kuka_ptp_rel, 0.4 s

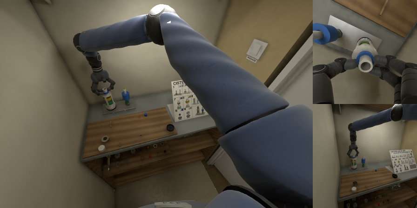R joints 104 -7 -115 63 -69 23 46, 887 220 993, 4 4 -100, -43 90 2, 30, tips 0 -28 159, 15 28 160, -15 19 158. Torso joints 721. Camera 139 -17 1540, 70 -14 -70, -19 -98 0

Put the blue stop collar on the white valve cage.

PTP_REL {A1 -0.09, A2 -0.01, A3 -0.02, A4 -0.01, A5 0.04, A6 -0.08, A7 0.01}
GRIP(14.8)
